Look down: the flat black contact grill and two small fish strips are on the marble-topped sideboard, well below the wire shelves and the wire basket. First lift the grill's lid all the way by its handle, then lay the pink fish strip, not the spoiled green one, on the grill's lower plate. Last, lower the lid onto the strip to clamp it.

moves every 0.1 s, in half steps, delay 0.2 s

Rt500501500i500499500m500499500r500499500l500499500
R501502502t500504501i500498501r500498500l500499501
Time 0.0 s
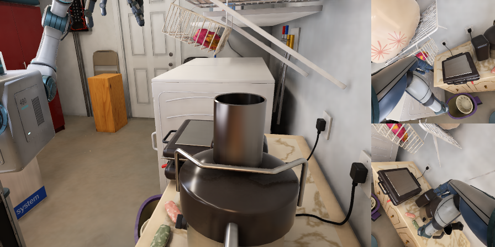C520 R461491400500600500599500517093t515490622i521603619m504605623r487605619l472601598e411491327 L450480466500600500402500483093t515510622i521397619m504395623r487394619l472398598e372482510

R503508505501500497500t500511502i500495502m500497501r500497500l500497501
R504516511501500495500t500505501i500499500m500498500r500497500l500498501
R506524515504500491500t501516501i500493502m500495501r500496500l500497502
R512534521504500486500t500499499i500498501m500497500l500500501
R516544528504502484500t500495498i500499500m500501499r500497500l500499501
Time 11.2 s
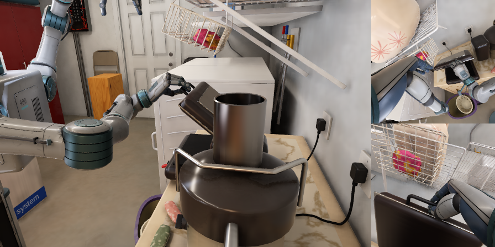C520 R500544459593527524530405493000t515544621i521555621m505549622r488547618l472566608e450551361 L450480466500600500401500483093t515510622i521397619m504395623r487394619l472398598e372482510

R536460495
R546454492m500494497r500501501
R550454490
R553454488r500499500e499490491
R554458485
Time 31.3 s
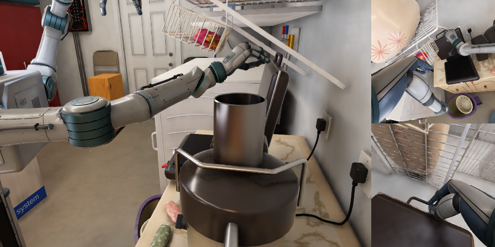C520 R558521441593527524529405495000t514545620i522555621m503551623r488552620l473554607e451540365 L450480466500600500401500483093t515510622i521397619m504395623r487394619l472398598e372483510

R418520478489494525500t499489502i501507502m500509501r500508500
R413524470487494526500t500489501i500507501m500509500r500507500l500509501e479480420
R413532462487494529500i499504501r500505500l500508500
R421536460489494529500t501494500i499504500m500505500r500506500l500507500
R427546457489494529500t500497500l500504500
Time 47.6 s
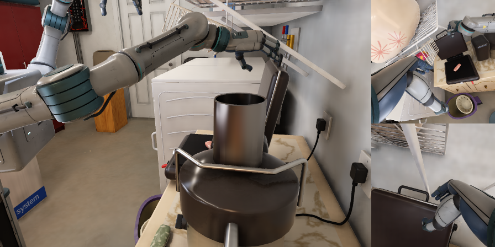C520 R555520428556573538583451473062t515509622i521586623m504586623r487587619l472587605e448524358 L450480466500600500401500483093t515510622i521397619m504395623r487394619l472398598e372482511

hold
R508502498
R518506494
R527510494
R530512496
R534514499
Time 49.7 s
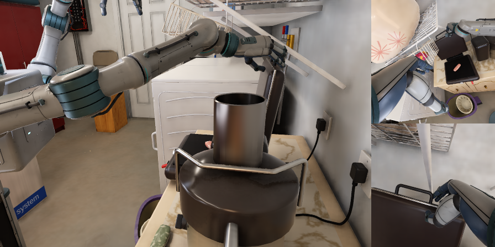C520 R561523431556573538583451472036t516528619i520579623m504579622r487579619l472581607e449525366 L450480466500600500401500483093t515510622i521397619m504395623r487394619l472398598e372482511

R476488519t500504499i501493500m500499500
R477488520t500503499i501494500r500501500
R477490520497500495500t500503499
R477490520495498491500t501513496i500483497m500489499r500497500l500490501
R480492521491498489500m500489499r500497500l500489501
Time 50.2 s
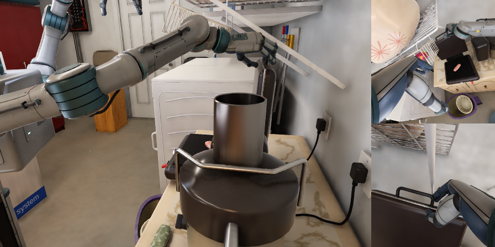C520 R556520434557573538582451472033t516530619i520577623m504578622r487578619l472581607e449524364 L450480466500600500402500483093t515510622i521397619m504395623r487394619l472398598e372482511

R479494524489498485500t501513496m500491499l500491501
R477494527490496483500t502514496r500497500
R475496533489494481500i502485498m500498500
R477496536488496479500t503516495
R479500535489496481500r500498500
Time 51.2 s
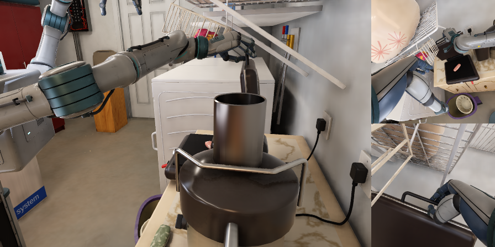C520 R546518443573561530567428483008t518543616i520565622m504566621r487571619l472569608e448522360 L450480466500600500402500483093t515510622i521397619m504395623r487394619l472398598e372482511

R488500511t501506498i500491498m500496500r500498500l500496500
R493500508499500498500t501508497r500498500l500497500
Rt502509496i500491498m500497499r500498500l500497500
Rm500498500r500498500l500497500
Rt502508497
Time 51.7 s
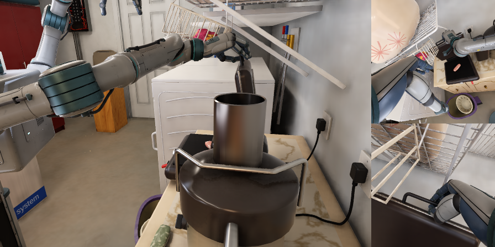C520 R544518445575560529565426484002t516544617i520562622m505560621r487567619l472562608e448522361 L450480465500600500401500483093t515510622i521397619m504395623r487394619l472398598e372482511

Rm500499500r500498500
R496500505t503509496i500490498m500499500l500499500
R493502504t503511495i500488497m500498500r500498500l500498500
R487504505499500498500r500498500e501508495
R481504507498500497500t503512495i500487497m500497500l500498500
R476506507497500495500r500498500
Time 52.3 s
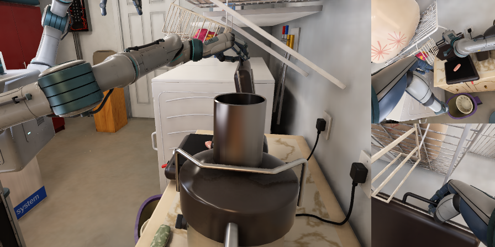C520 R543518445575559529565425484000t516544617i521562623m505557621r487564619l472559608e448522360 L450480466500600500401500483093t515510622i521397619m504395623r487394619l472398598e372482511

R470508508497500495500t503513494i499486496l500498500
R463512512499500494500t502514493r500498500
R460514514499500494500i499486496l500498500
R453518515496500493500t503514493r500498500
R449520516495500491500
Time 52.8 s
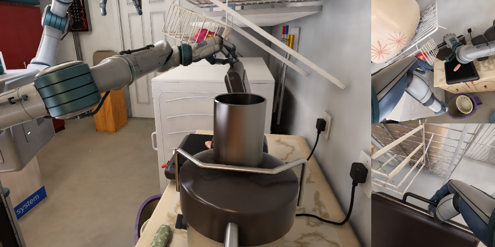C520 R535520447578555528561422485000t516544618i521561622m505556621r487561619l472556607e448522358 L450480466500600500401500483093t515510622i521397619m504395623r487394619l472398598e372482511

R446526518497500490500
R446532518497500490500t504516492r500498499e499498503
R446534518497502490500e501502506
R445532513496502489500t504516492m500497499l500499500
R445534513496500489500
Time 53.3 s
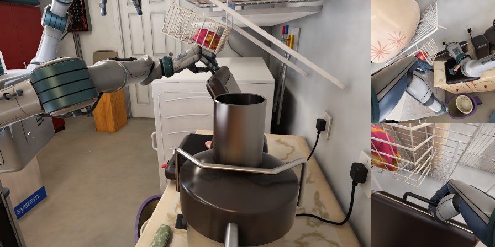C520 R521527451583549526553416487000t517546618i521558622m505555621r487559619l472555607e447520356 L450480466500600500401500483093t515510622i521397619m504395623r487394619l472398598e372482511

R448536514497500490500
R449540516497502490500
R447544517497502490500t504517491i499488496m500498500r500501500l500499500
R449546516497502490500e501498534
R452546514496502489500e502502536
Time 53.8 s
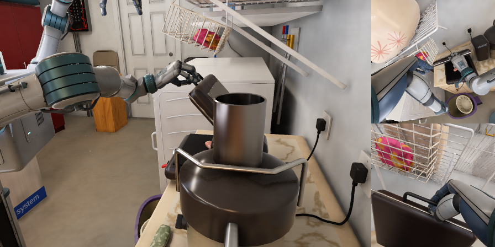C520 R506537454588541524544411489000t517546618i521558622m505553620r487558618l473554607e447519360 L450480466500600500401500483093t515510622i521397619m504395623r487394619l472398598e372482511

R454548513496500489500
R454552513496500489500
R456554512496502489500t505518490i500490497
R458556511497502490500
R462556510498502489500
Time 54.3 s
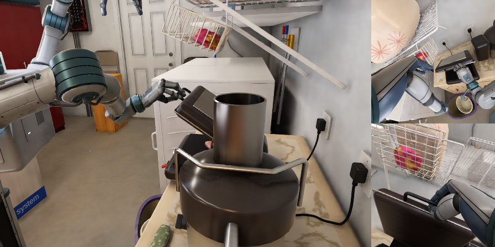C520 R494551457592532522535407492000t516546618i521557622m504552621r487559618l473553607e447518371 L450480466500600500402500483093t515510622i521397619m504395623r487394619l472398598e372482511

R463556512497502490500e488512567
R468554512496500493500
R471552510498500497500
R475550508t506518490r500501501
R476548507
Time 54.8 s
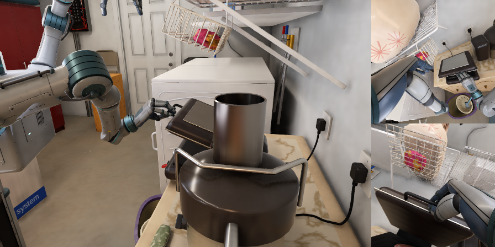C520 R486567459594525521527404494000t516545619i522558622m504552621r488559618l473553607e444520387 L450480466500600500401500483093t515510622i521397619m504395623r487394619l472398598e372482510

R482544506t506519489i499491498
R486540504
R489534504501500502500e496524521
R491532505i499493498e499526514
R492528502e498522513
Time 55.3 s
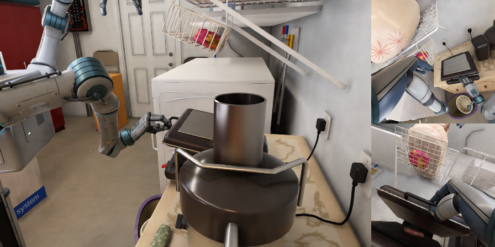C520 R482579460595524519526404494000t516544620i521557622m505551621r488561619l473553607e441525399 L450480466500600500402500483093t515510622i521397619m504395623r487394619l472398598e372482510

R491524501r500501500e500518507
R493520500i500494498e498514508
R494516501e499510505
R496510500r499502501e503512498
R496506500
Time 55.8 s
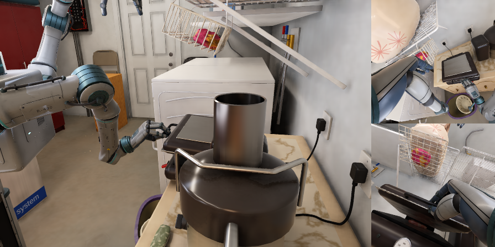C520 R481586460595525519526404494000t516543620i521557621m505551621r489561618l473553607e439530404 L450480466500600500402500483093t515510622i521397619m504395623r487394619l472398598e372482511

Rr499502501
hold
Rr499503501
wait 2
R498502501
R498506501r499503502
R497506502502498503500r499504502
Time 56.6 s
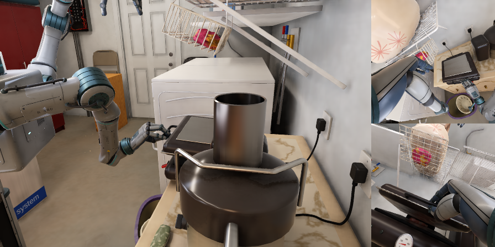C520 R480588460595525519526404494000t516543620i521557622m505551621r489562618l473553607e440531404 L450480466500600500401500483093t515510622i521397619m504395623r487394619l472398598e372482511

R497506502
R498506501503498505500
R499508503
R499508503500498504500r498504502
R499508503
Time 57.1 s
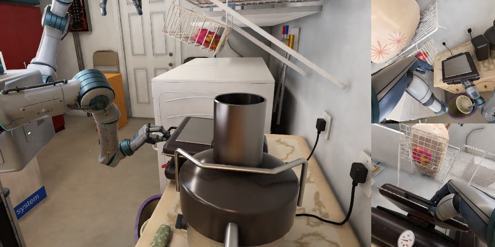C520 R480590460595526519528404493000t515543620i521557622m504551621r489563618l473553607e440533404 L450480466500600500401500483093t515510622i521397619m504395623r487394619l472398598e372482511

R499508503503496505500
R499508503
R499508503503498505500
R499508503
R499506503
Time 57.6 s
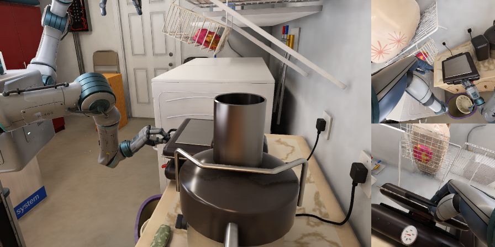C520 R480592461594528519530405493000t515543620i521557622m504552621r488563618l473553607e440535403 L450480466500600500401500483093t515510622i521397619m504395623r487394619l472398598e372482511

R499506503
R498508501
R498510501
R498512501
R501500502500500500500
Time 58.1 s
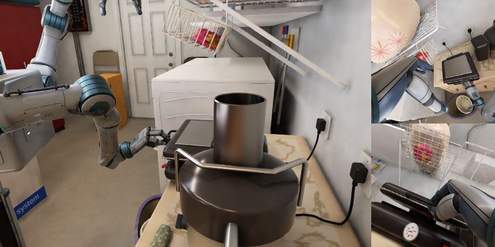C520 R480594461594528518530405492000t515544620i521558622m504552621r488564618l473553607e440536404 L450480466500600500401500483093t515510622i521397619m504395623r487394619l472398598e372482511

R501498502501498502500i499489497r499502501
hold
R500500500
hold
hold
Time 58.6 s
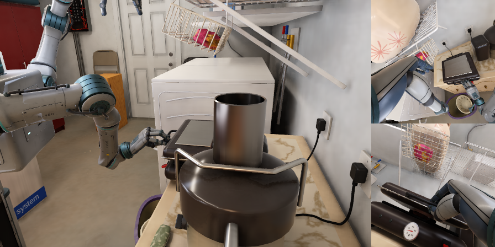C520 R480594461594528518530405493000t515544620i520559622m504553621r488565618l473553607e440536404 L450480466500600500401500483093t515510622i521397619m504395623r487394619l472398598e372482511

Rt505514492i500494498m500498499r499502501
R498500501502496503500t501504498i500498500m500499500r500501500
Rt500499500i500501500m500501500l500501500
Rt500497500i500503501m500504500r500504500l500504501
Rt500494500i500505501m500506500r500506501l500507501
R500500500500500500500t500484501i500512501m500513501r500515501l500512501
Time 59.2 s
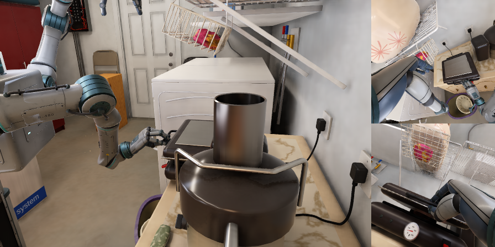C520 R479594461594529519531405492000t515543620i520560622m504554622r488565618l473554607e441536403 L450480466500600500401500483093t515510622i521397619m504395623r487394619l472398598e372482511

Ri500510500r500515501
Ri501503500m500508501r499514501l501506500
Rt500497501r499514500l500505500
Rr498514500l500504500
Rt500497501i500502500m500503500r498517500l499507500
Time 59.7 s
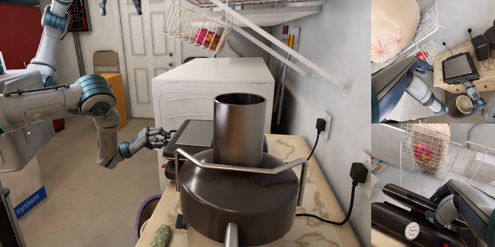C520 R479594461593530520532405492028t515527621i521571623m504568623r489575619l473566608e440536404 L449480466500600500402500483093t515510622i521397619m504395623r487394619l472398598e372482511

hold
R506498494t500495500i500505500m500505500r498517500l500506499
R503496494499500503500i500503500r498518499
R500494496500500504500t500495500i500505500m500505500r497519499l500505499
R489494497501500506500r500496501
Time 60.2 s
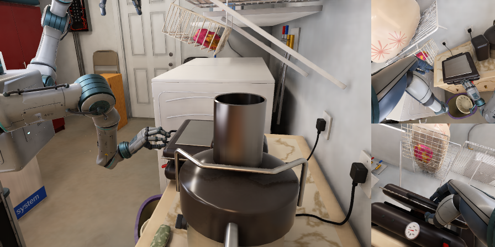C520 R478594461593529520531405492035t515523622i521573623m504572623r488582619l473575608e440536404 L449480466500600500401500483093t515510622i521397619m504395623r487394619l472398598e372482511

R480492498501500506500t501495500i500505500m500505500r501491501l499505499
R477490497501500506500r501487501
R477488492501500506500t500494500i500505500m500505500r501494500l500504499
R476484491502500508500m500504500r501495500l500503499
R475478489502500508500t500494500i500505500m500506500r501500500l500505499
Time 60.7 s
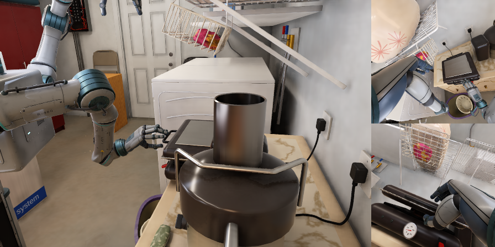C520 R475592460592534520536407491048t515516622i521579623m504579623r487589619l472582606e440532403 L450480466500600500402500483093t515510622i521397619m504395623r487394619l472398598e372482511

R477472488502500511500m500504500r500501500
R477468488502500511500t500495500i500505500m500505500r500504500l500505499
R478460485503500512500
R481454483503500512500t500495500i500505499m500505500r500505500l500504498
R484452481503500512500t500496500e503460461
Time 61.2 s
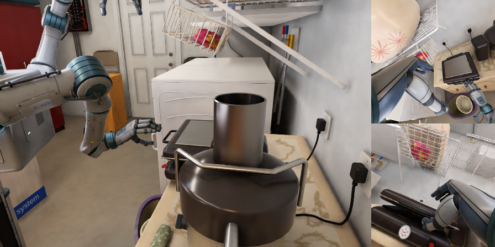C520 R468586457588542521545411490062t515509622i521586623m504586623r488587619l472588605e440523400 L450480466500600500401500483093t515510622i521397619m504395623r487394619l472398598e372482511

R485454483504500511500t500494500i500505499m500505500r500505500l500504498e502462460
R485452483505500513500t500496500m500504500e502464452
R489452481504500514500t500495500i500505499m500505500r500505500l500504498e504468447
R492454479503500512500m500504500
R495458480502500511500t500495500i500505499m500505500r500505500l499504498
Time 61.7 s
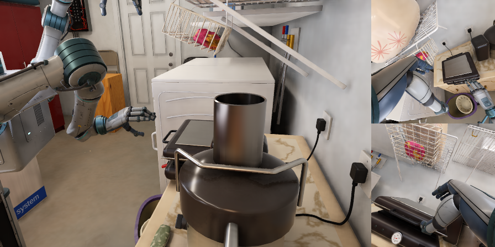C520 R463573452582552523556418487077t515502622i521593622m504593623r488594619l472594602e441513388 L450480466500600500401500483093t515510622i521397619m504395623r487394619l472398598e372482511

R497464483502500511500r500504500
R497472488502500508500t500494500i500505499m500505500l500503498
R498478492501500506500r500503500l500502499
R499480494500500504500t500495500i500504499m500505500r500503501l500503498
R497486495502500503500
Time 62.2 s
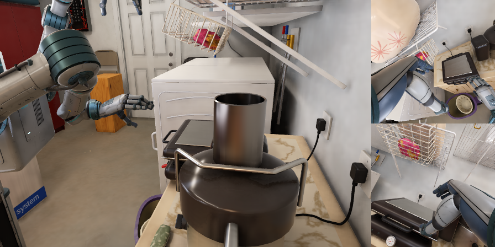C520 R461563447576560524564425486090t515495622i521599620m504600623r488600619l472599600e443510374 L450480466500600500401500483093t515510622i521397619m504395623r487394619l472398598e372482511

R499492498r500502500
R500496500r500502499
hold
hold
hold
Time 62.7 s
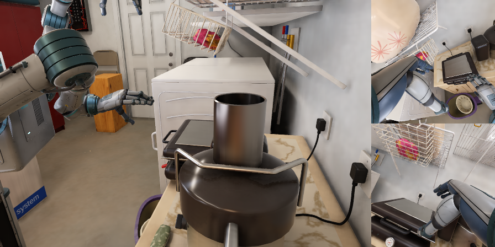C520 R461559446574562525566427485093t515490622i522603619m504605623r488604620l472602598e443509370 L450480466500600500401500483093t515510622i521397619m504395623r487394619l472398598e372482511

hold
hold
hold
hold
hold
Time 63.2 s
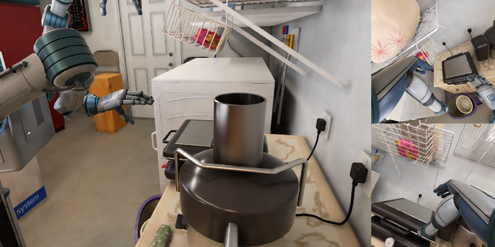C520 R461559446574562525566426485093t515490622i522603619m504605623r488605619l472602598e443509370 L450480466500600500401500483093t515510622i521397619m504395623r487394619l472398598e372482511

hold
hold
